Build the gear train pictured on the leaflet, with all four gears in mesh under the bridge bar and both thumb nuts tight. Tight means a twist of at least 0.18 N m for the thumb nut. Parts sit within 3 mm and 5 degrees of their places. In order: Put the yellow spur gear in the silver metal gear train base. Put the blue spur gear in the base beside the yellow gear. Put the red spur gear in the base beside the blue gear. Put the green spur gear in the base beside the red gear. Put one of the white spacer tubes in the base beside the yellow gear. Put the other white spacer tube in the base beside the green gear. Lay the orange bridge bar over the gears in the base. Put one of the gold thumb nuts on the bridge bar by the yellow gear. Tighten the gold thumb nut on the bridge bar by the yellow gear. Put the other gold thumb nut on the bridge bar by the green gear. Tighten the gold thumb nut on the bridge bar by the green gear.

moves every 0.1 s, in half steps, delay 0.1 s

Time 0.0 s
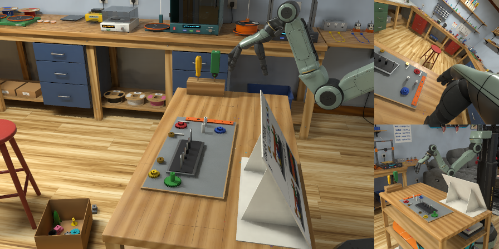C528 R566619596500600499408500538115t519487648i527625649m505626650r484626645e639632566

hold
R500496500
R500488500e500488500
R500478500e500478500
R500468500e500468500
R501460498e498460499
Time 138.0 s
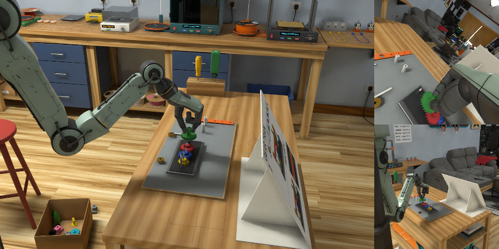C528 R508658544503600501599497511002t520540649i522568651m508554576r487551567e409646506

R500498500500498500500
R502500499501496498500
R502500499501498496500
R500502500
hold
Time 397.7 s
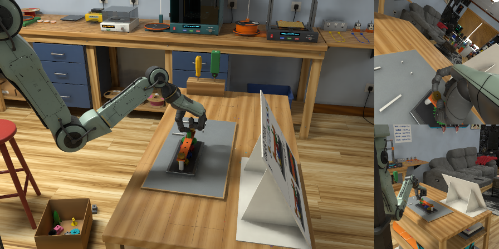C528 R510667554501600500600499508001t509541629i536570631m508554584r487550575e411645510

Rt507503498i494496497
Rt509503498i494497497
Rt510504498i494496497
Rt510505498i494495497
Rt509505497i495494497
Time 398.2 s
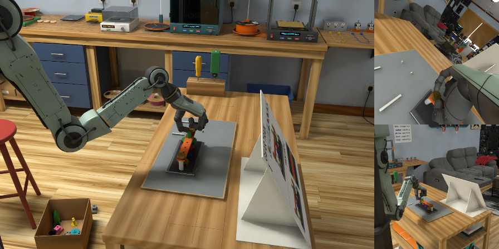C528 R510667554501600500600499508006t514538629i531573631m508554584r487550575e411645510

Rt507506497
Rt504499500i499500500
Rt503498500i500503500
Rt502497499i499504499
Rt498498499i502503499
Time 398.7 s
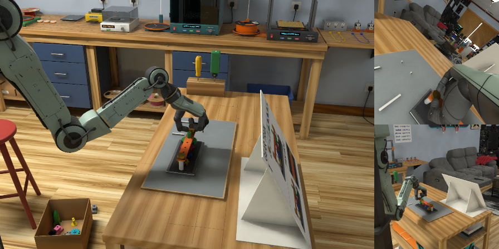C528 R510667554501600500600499508010t523535629i524576631m508554584r487550575e411645509

Rt492500500i508500500
Rt486502500i513497500
Rt486504500i512494500
Rt492505500i506494500
Rt500507499i500493499
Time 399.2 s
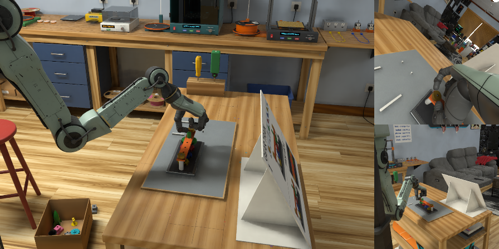C528 R510667554501600500600499508010t510535629i536576630m508554584r487550575e411645510

Rt505508499i496492498
Rt505508499i495492498
Rt506505499i496495498
Rt506504498i495495497
Rt507504498i494496497
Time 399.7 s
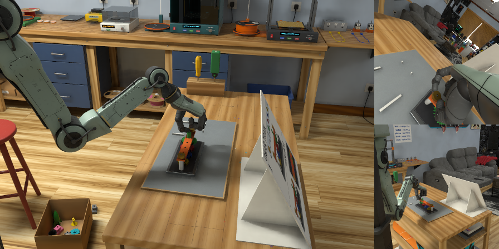C528 R510667554501600500600499508002t510541629i536570631m508554584r487550575e411645510

Rt509504498i494496497
Rt510504498i494496497
Rt510504497i494495497
Rt509505497i494494497
Rt508506497i497494497
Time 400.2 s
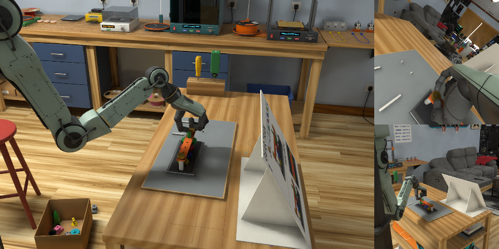C528 R511667554501600500600499508008t518537629i528574631m508554584r487550575e411645510

hold
Rt502499499i499502499
Rt501497499i499505499
Rt499498500i500504500
Rt494499500i505501500
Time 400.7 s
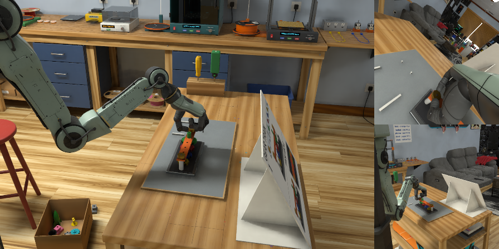C528 R510667554501600500600499508012t524535629i523577630m508554584r487550575e411645510

Rt488501500i512498500
Rt486503500i514495500
Rt490505500i509494500
Rt497506499i502493499
Rt503508499i497492498
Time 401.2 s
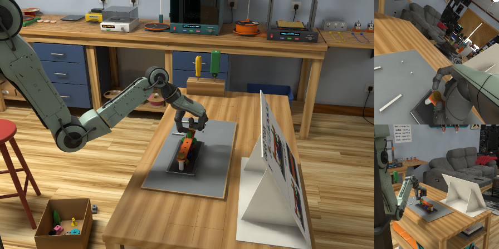C528 R510667554501600500600499508008t509536629i538574631m508554584r487550575e411645510

Rt505508499i495492498
Rt506505499
Ri496496498
Rt507503498i495496497
Rt507503498i494496497
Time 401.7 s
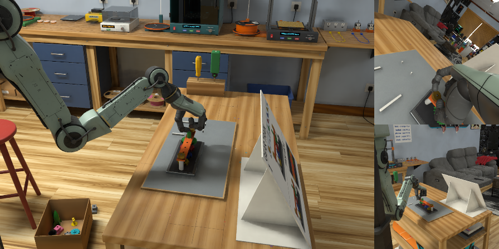C528 R510667554501600500600499508002t511540629i536570631m508554584r487550575e411645510

Rt508503498i493496497
Rt509504498i494496497
Rt509505497i495496497
Rt508505497i496495497
Rt506506497
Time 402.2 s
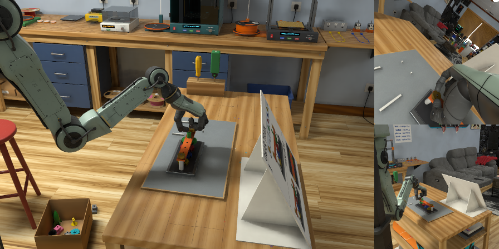C528 R510667554501600500600499508008t520537629i527574631m508554584r487550575e411645510

Rt503499500i499501500
Rt502497500i500504500
Ri499504500
Rt497498500i503503500
Rt490500500i509500500
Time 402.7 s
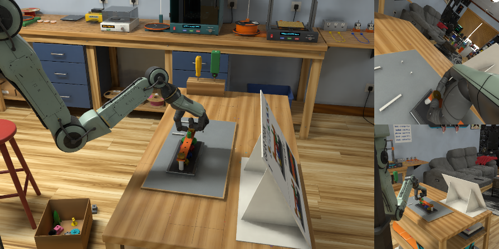C528 R510667554501600500600499508012t524534629i524577631m508554584r487550575e411645510

Rt485502500i513496500
Rt486504500i511494500
Rt493506499i505494499
Rt501507499i499493498
Rt505509499i495492498
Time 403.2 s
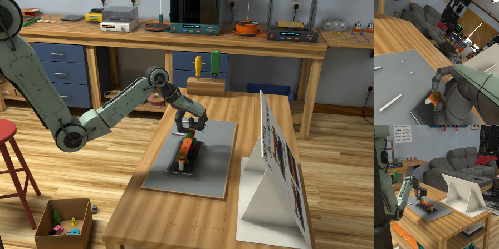C528 R510667554501600500600499508007t507537629i538573631m508554584r487550575e411645510

Rt506506499
Rt505504499i496495498
Rt506503498i496496497
Rt507503498i495496497
Rt508503498i494497497
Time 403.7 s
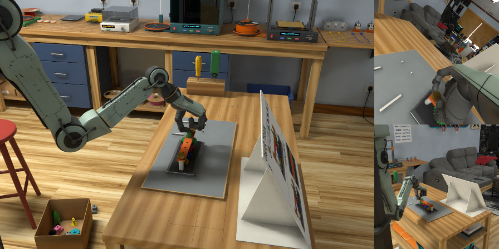C528 R510667554501600500600499508002t511541629i535570631m508554584r487550575e411645510

Rt509503498i494497498
Rt509504498i494496498
Rt509505497i495495497
Rt508505497i497494497
Rt504499500i498500500
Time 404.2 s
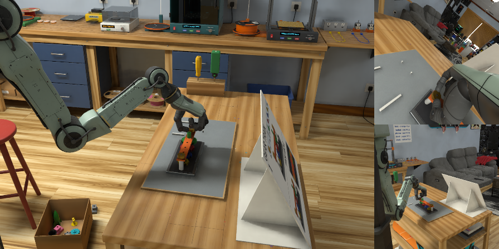C528 R510667554501600500600499508008t520537629i525574631m508554584r487550575e411645510

Rt502498500i499503500
Rt502497500i500505500
Rt499498499i501503499
Rt493500500i507501500
Rt486502500i512497500
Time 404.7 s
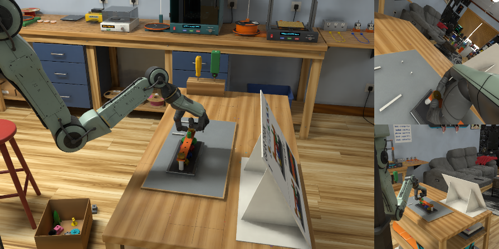C528 R510667554501600500600499508014t524533629i524579631m508554584r487550575e411645510

Rt485504500i513495500
Rt490505500i507494500
Rt498506499i501493499
Rt504508499i496492498
Rt506508498i495492497
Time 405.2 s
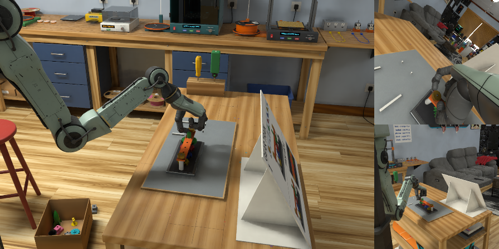C528 R510667554501600500600499508006t507538629i538573631m508554584r487550575e411645510

Rt506504499i496495498
Rt506503499i496496498
Rt507503499i495496498
Rt508503498i495497497
Rt509503497i494497497
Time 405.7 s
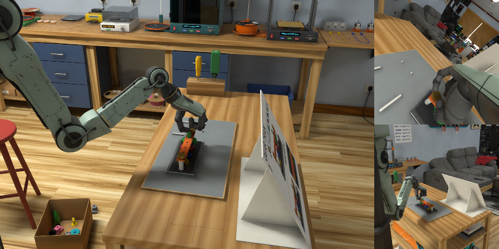C528 R511667554501600500600499508003t511540629i534571631m508554584r487550575e411645510

Rt509504497i494496497
Rt509505497i494495497
R500500500t508505498
Rt507506498i499494498
Rt504499500i499501500
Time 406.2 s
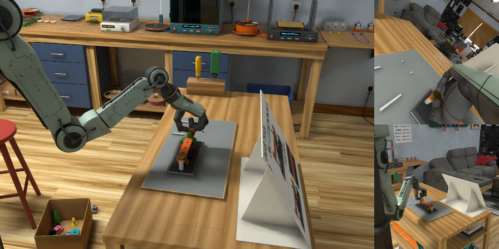C528 R510667554501600500600499508008t520537629i525574631m508554584r487550575e411645510

Rt503497499i499505500
Rt501497499
Rt495499500i504502500
Rt489501500i511498500
Rt485503500i514495500
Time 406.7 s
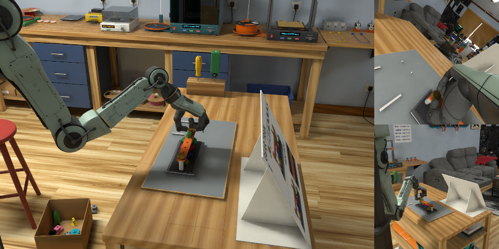C528 R510667554501600500600499508014t523533629i524579631m508554584r487550575e411645510

Rt488505500i510494500
Rt495506500i503494499
Rt502507499i497493498
Rt506508498i495492497
Rt506505499i496494498
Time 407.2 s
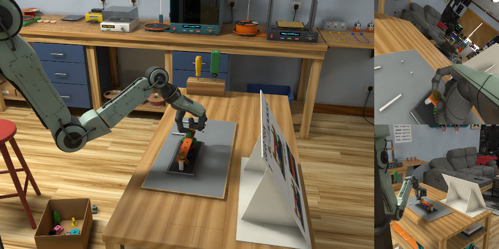C528 R510667554501600500600499508003t508540629i537571630m508554584r487550575e411645510

hold
Rt506503499i495496498
Rt507502498
Rt509502498i494497497
Rt510503498i494496497
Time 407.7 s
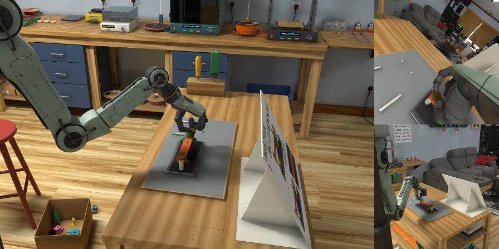C528 R511667554501600500600499508004t512539629i533571631m508554584r487550575e411645510

Rt510504498i494496497
Rt509505497i495495497
Rt508505497
Rt505505498i499494498
Rt504502499i500499499
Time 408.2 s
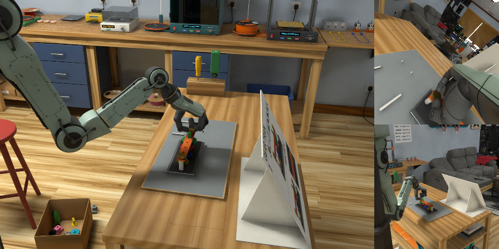C528 R510667554501600500600499508008t521537629i524574631m508554584r487550575e411645509

Rt503498500i499504500
Rt503497500i499505500
hold
Rt500499500
Rt499500500i501500500
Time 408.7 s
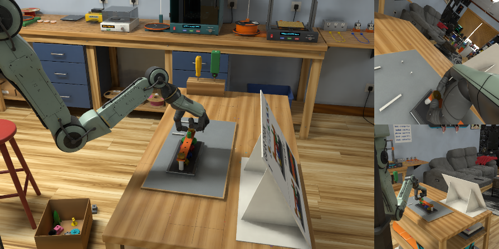C528 R510667554501600500600499508014t524533629i523579631m508554584r487550575e411645510

hold
Ri500501500m500500501
Rt499499500m500499505r500499504
Rr500498505
Rt499502500i500498500m500499504
Rt499505500i500494500
hold
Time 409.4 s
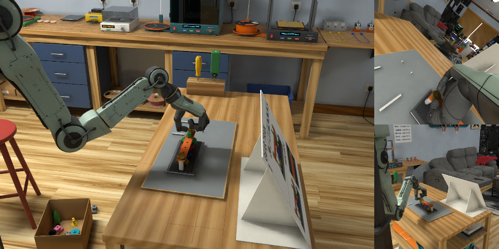C528 R510667554501600500600499508012t522534629i523579631m508553589r487548579e411645510

Rt500499500i501494500
Rt500500499i500497499
Rt501507496i502491495m500500497r500501498
Rt502515493i503486492m500499496r500500496
Rt502517493i503485492
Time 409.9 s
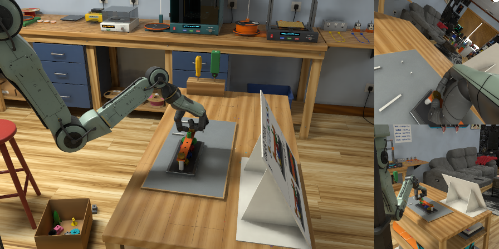C528 R511667554501600500600499508008t522536628i524574630m508552588r487549578e411645510

Rt502517493i503484492m500500496r500500497
Rm500500496r500500497
Rm500500496r500500497
Rm500500496r500501497
Rm500500496r500501497
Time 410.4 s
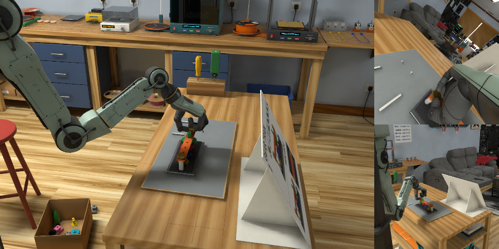C528 R510667554501600500600499508006t523537628i525574630m508552582r487548573e411645509

hold
Rm500501497r500501497
hold
R499500502500502500500
R499500502500504500500m500501499r500502498
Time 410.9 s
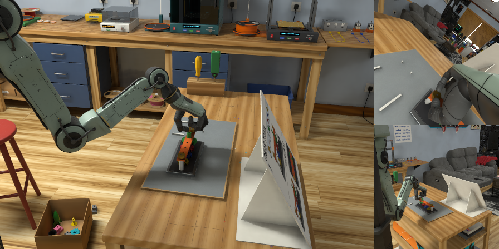C528 R510667554501600500600499507007t523537628i525574630m508553577r487550569e410645509

R500498500500506500500
R500498500500506500500
R499500502499506502500
R499500502499506502500
R500500500500506500500
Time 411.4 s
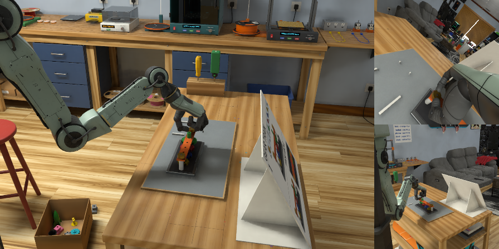C528 R510667554501600500600499502007t522537628i525574630m508554576r486552567e411645510

R500500500500508500500
R499500502500508500500
R499500502500506500500
R500498500500506500500
R500498500500506500500
